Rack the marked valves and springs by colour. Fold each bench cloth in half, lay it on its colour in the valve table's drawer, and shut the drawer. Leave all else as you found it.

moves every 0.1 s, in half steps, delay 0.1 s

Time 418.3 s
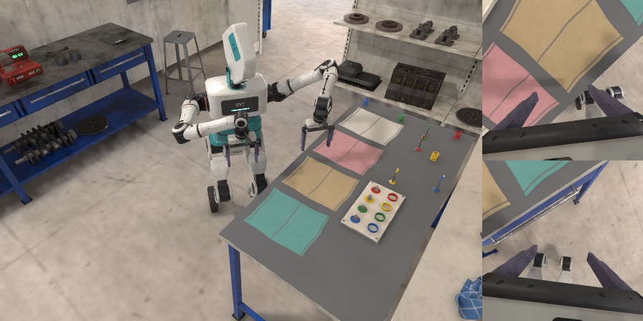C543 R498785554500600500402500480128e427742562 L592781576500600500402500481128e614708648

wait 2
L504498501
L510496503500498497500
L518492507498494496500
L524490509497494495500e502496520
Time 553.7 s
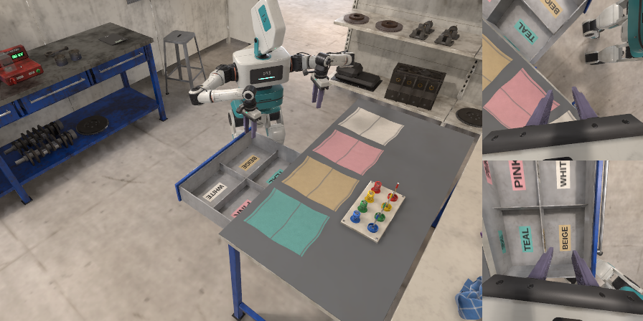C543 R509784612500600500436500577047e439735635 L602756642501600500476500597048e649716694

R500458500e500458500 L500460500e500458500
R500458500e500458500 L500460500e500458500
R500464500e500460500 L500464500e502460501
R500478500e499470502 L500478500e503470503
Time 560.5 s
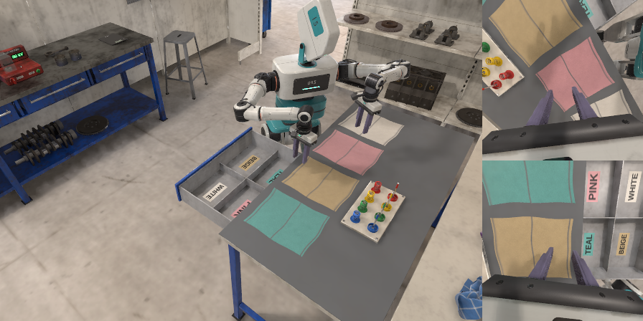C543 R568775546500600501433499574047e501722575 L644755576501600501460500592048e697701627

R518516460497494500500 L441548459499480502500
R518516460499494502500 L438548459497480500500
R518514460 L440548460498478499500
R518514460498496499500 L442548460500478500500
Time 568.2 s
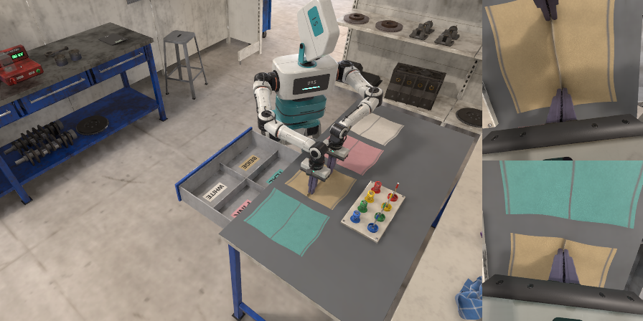C543 R580802518500600500424500565002e528733571 L609802551500600499424501565002e662724603

R500488500 L500488500
R500474497 L499472502
R500462500 L499460502
R500456500 L500456500
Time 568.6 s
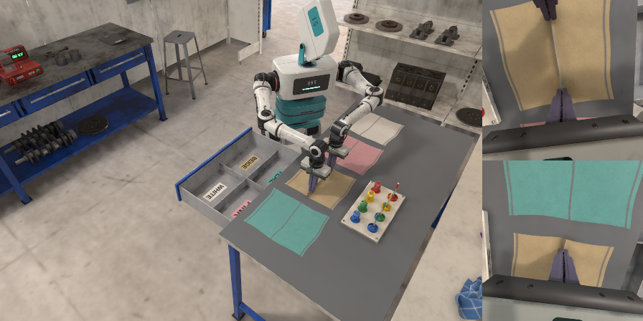C543 R580797518500600500424500565002e527730571 L609796551500600499424501565002e662722603

R500454500 L500454500
R499454502 L498452499
R500452503 L497452500
R500452503 L499454502e496472502
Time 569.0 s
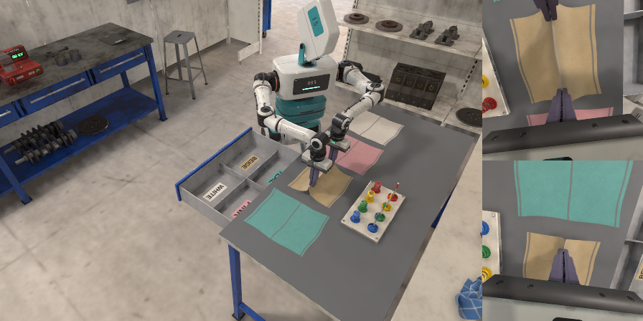C543 R580788518500600500424500565002e527727571 L608787551500600499424500565002e662718604

R502452504 L502452501e497470503
R499452507 L498454506e497474503
R495454512 L495456512
R490458518 L490458518
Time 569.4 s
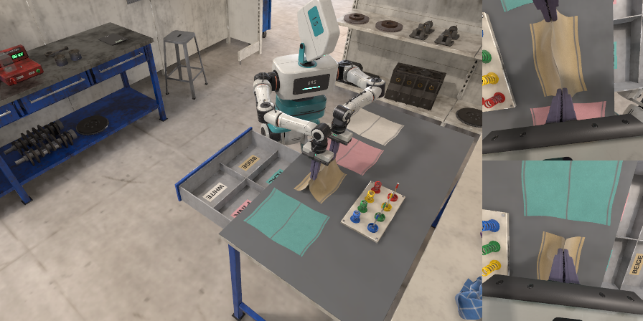C543 R580777519500600500424500565002e527721571 L608777552500600499424501565002e662712604

R485462524 L488462524
R485468527 L486468530
R486470530502498501500 L483470533503500500500
R486474530 L484474531
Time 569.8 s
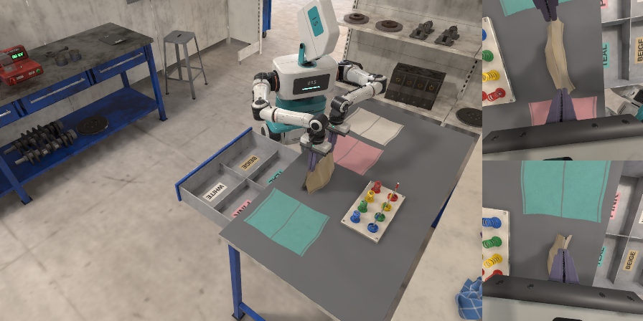C543 R577768525500600499424500564002e520717572 L605768558500600500424500565002e663707606

R487476525 L485476527
R491482521 L491482521
R493488515 L494488513
R495494506 L496494505
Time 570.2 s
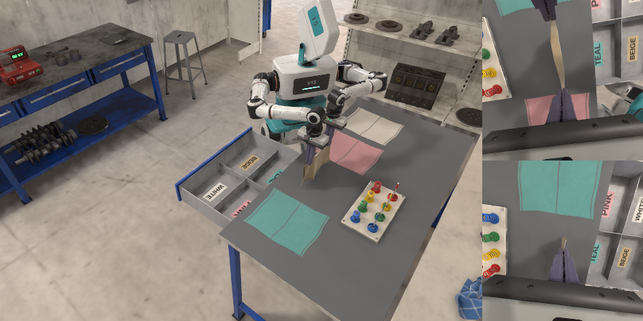C543 R574764530500600500423500564002e516716572 L602764563500600500424500565002e663705606

hold
L500500500
hold
L500500500
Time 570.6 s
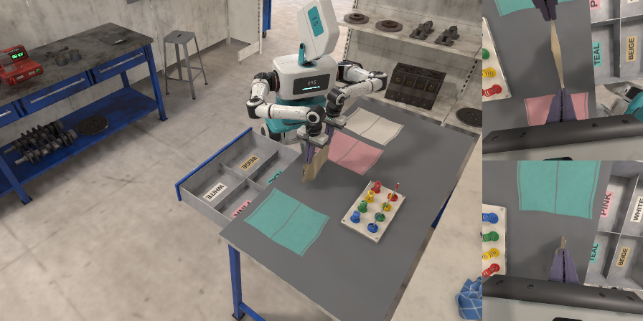C543 R574764530500600500423500564002e515716572 L602764563500600501424500565002e663705606

hold
hold
hold
hold
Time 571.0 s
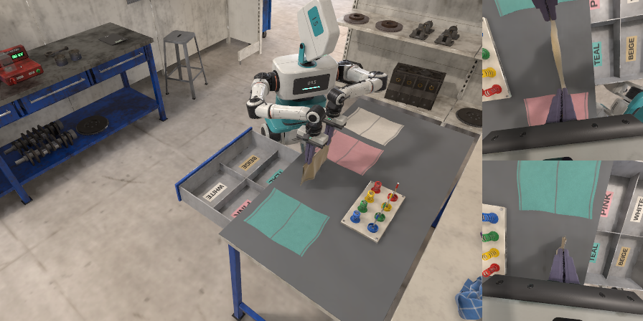C543 R574764530500600500423500564002e516716572 L602763563500600501424500565002e663705606

hold
hold
hold
B500500497
